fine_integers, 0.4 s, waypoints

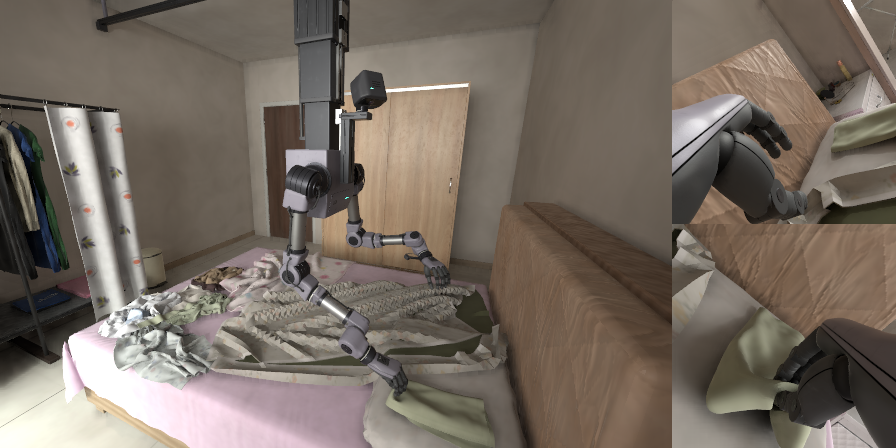R 396 -231 596, 31 3 -95, 95 9 31, 0, tips 9 44 121, 21 56 125, 5 62 127, -11 54 123, -29 52 109. L 468 172 803, 29 -37 -88, -54 69 -48, 46, tips 14 -16 124, 23 -77 125, 5 -77 125, -13 -77 122, -34 -78 110. Base. Camera 524 -1041 1380, -39 88 -25, 91 41 1
39609,-23066,59550,19589,21545,3438,0,947,4415,12122,2126,5649,12535,500,6157,12742,-1133,5367,12271,-2905,5176,10940,46806,17205,80285,-9433,27408,-6924,4602,1446,-1614,12438,2320,-7687,12511,500,-7745,12548,-1348,-7727,12192,-3446,-7759,10983,0,0,0

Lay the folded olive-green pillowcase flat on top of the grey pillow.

39020,-23228,59191,19834,21765,2969,667,1521,3513,12408,2127,5965,12489,500,5991,12484,-1237,6010,12161,-3123,6111,10938,46801,17145,80282,-9433,27410,-6933,4614,1453,-1593,12438,2283,-7695,12508,500,-7699,12543,-1311,-7715,12192,-3465,-7771,10982,0,3,-2
